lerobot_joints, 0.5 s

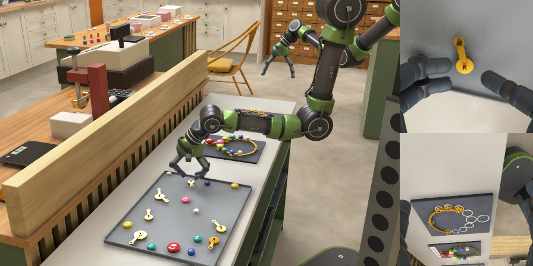R joints 9 37 69 36 -83 146, 700 -230 993, -14 22 -97, -84 -54 0, 126, tips 0 -75 146, 12 74 147, -12 74 147. L joints 57 0 100 10 -62 165, 343 592 852, 0 0 -100, 72 69 0, 29, tips 0 24 129, 12 -22 130, -12 -22 130. Torso joints 683. Base. Camera -712 1380 1608, 72 -57 -41, -62 -79 0
{"right_j1.pos": 9.3, "right_j2.pos": 37.5, "right_j3.pos": 68.7, "right_j4.pos": 35.6, "right_j5.pos": -82.9, "right_j6.pos": 146.3, "right_grip.pos": 100, "right_thumb_x.pos": 0.0, "right_thumb_y.pos": -74.9, "right_thumb_z.pos": 145.6, "right_index_x.pos": 11.5, "right_index_y.pos": 73.6, "right_index_z.pos": 146.7, "right_middle_x.pos": -11.5, "right_middle_y.pos": 73.6, "right_middle_z.pos": 146.7, "left_j1.pos": 57.1, "left_j2.pos": 0.4, "left_j3.pos": 100.2, "left_j4.pos": 9.9, "left_j5.pos": -61.6, "left_j6.pos": 165.2, "left_grip.pos": 23, "left_thumb_x.pos": 0.0, "left_thumb_y.pos": 23.6, "left_thumb_z.pos": 129.5, "left_index_x.pos": 11.5, "left_index_y.pos": -22.5, "left_index_z.pos": 130.4, "left_middle_x.pos": -11.5, "left_middle_y.pos": -22.0, "left_middle_z.pos": 130.5, "t1.pos": 683.5, "forward.pos": 0.0, "left.pos": 0.0, "turn_left.pos": 0.0}

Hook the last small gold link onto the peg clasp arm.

{"right_j1.pos": 9.3, "right_j2.pos": 37.5, "right_j3.pos": 68.7, "right_j4.pos": 35.6, "right_j5.pos": -82.9, "right_j6.pos": 146.3, "right_grip.pos": 100, "right_thumb_x.pos": 0.0, "right_thumb_y.pos": -74.8, "right_thumb_z.pos": 145.6, "right_index_x.pos": 11.5, "right_index_y.pos": 73.6, "right_index_z.pos": 146.8, "right_middle_x.pos": -11.5, "right_middle_y.pos": 73.6, "right_middle_z.pos": 146.8, "left_j1.pos": 56.9, "left_j2.pos": -0.1, "left_j3.pos": 99.9, "left_j4.pos": 9.8, "left_j5.pos": -60.7, "left_j6.pos": 165.1, "left_grip.pos": 23, "left_thumb_x.pos": 0.0, "left_thumb_y.pos": 23.5, "left_thumb_z.pos": 129.6, "left_index_x.pos": 11.5, "left_index_y.pos": -22.4, "left_index_z.pos": 130.5, "left_middle_x.pos": -11.5, "left_middle_y.pos": -21.9, "left_middle_z.pos": 130.5, "t1.pos": 683.5, "forward.pos": 0.0, "left.pos": 0.0, "turn_left.pos": 0.0}
